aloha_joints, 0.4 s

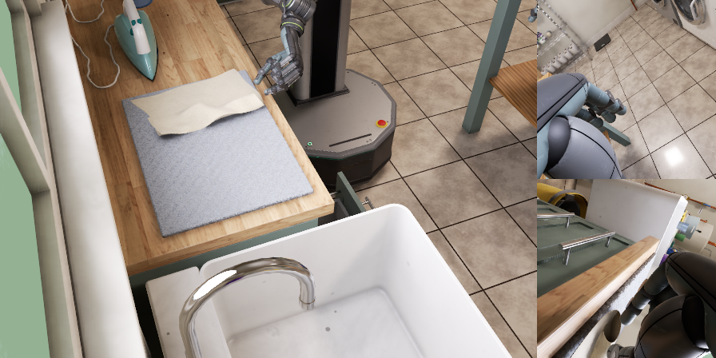R joints -4 5 111 -37 -54 -40, 544 -460 908, 22 -90 -37, 94 30 -18, 14, tips 18 33 148, 18 78 149, 8 52 88, -12 48 78, -25 47 71. L joints 32 13 96 9 -91 10, 729 266 1005, 0 0 -100, -100 0 0, 114, tips 18 13 147, 25 -124 148, 5 -124 149, -15 -125 145, -33 -123 122. Torso joints 869. Camera 1721 -848 1879, -64 21 -73, 34 94 -3
[0.565, 0.225, 1.683, 0.163, -1.581, 0.177, 1.00, 0.018, 0.013, 0.147, 0.025, -0.124, 0.148, 0.005, -0.124, 0.149, -0.015, -0.125, 0.145, -0.033, -0.123, 0.122, -0.074, 0.085, 1.942, -0.654, -0.946, -0.699, 0.12, 0.018, 0.033, 0.148, 0.018, 0.078, 0.149, 0.008, 0.052, 0.088, -0.012, 0.048, 0.078, -0.025, 0.047, 0.071, 0.869]

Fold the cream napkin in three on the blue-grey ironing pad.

[0.566, 0.225, 1.683, 0.162, -1.581, 0.177, 1.00, 0.018, 0.013, 0.147, 0.025, -0.124, 0.148, 0.005, -0.124, 0.149, -0.015, -0.125, 0.145, -0.033, -0.123, 0.122, -0.068, 0.130, 1.913, -0.632, -0.937, -0.664, 0.12, 0.018, 0.033, 0.148, 0.018, 0.078, 0.149, 0.008, 0.052, 0.088, -0.012, 0.048, 0.078, -0.025, 0.047, 0.071, 0.869]
